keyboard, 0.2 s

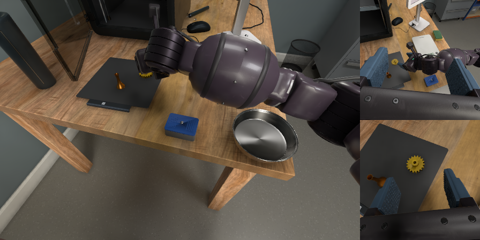R -78 280 429, -29 61 74, 93 -2 38, 71. L -156 -52 251, 59 35 73, 77 3 -64, 94. Camera 374, 0 79 61, 100 0 0

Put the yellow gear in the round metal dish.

R> a14 f14 w14 k1 q3 j1
